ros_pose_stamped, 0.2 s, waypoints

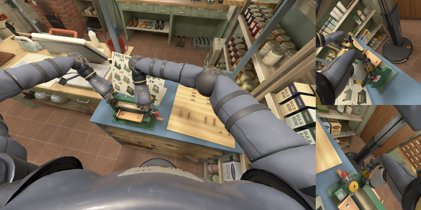R 426 77 224, 0 0 -100, -96 -28 0, 20, tips 15 28 124, 24 64 126, 6 63 126, -10 40 66, -22 39 59. L 461 307 224, 0 0 -100, 48 88 0, 18, tips 15 -33 124, 24 -64 125, 7 -67 125, -10 -40 64, -21 -39 59. Base. Camera 118 4 747, 52 3 -85, 6 -100 0
right_pose: {position: {x: 0.4263, y: 0.0771, z: 0.2237}, orientation: {x: -0.799, y: 0.602, z: -0.001, w: 0.001}}
right_gripper: {position: 0.0203}
right_thumb: {thumb_x: 0.0150, thumb_y: 0.0282, thumb_z: 0.1244}
right_index: {index_x: 0.0239, index_y: 0.0643, index_z: 0.1257}
right_middle: {middle_x: 0.0063, middle_y: 0.0627, middle_z: 0.1256}
right_ring: {ring_x: -0.0100, ring_y: 0.0404, ring_z: 0.0656}
right_little: {little_x: -0.0216, little_y: 0.0394, little_z: 0.0593}
left_pose: {position: {x: 0.4608, y: 0.3071, z: 0.2245}, orientation: {x: 0.250, y: 0.968, z: -0.001, w: 0.002}}
left_gripper: {position: 0.0178}
left_thumb: {thumb_x: 0.0152, thumb_y: -0.0328, thumb_z: 0.1243}
left_index: {index_x: 0.0237, index_y: -0.0641, index_z: 0.1253}
left_middle: {middle_x: 0.0065, middle_y: -0.0673, middle_z: 0.1253}
left_ring: {ring_x: -0.0097, ring_y: -0.0403, ring_z: 0.0645}
left_little: {little_x: -0.0210, little_y: -0.0386, little_z: 0.0587}
base: {forward: 0.0000, left: 0.0000, turn_left: 0.000}

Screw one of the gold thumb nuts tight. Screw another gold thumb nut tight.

right_pose: {position: {x: 0.4267, y: 0.0771, z: 0.2234}, orientation: {x: -0.792, y: 0.610, z: -0.002, w: 0.001}}
right_gripper: {position: 0.0029}
right_thumb: {thumb_x: 0.0160, thumb_y: 0.0428, thumb_z: 0.1204}
right_index: {index_x: 0.0229, index_y: 0.0563, index_z: 0.1236}
right_middle: {middle_x: 0.0063, middle_y: 0.0562, middle_z: 0.1225}
right_ring: {ring_x: -0.0100, ring_y: 0.0404, ring_z: 0.0626}
right_little: {little_x: -0.0206, little_y: 0.0394, little_z: 0.0563}
left_pose: {position: {x: 0.4610, y: 0.3065, z: 0.2244}, orientation: {x: 0.260, y: 0.966, z: -0.002, w: 0.002}}
left_gripper: {position: 0.0028}
left_thumb: {thumb_x: 0.0162, thumb_y: -0.0433, thumb_z: 0.1213}
left_index: {index_x: 0.0229, index_y: -0.0583, index_z: 0.1238}
left_middle: {middle_x: 0.0060, middle_y: -0.0623, middle_z: 0.1233}
left_ring: {ring_x: -0.0097, ring_y: -0.0403, ring_z: 0.0618}
left_little: {little_x: -0.0200, little_y: -0.0391, little_z: 0.0558}
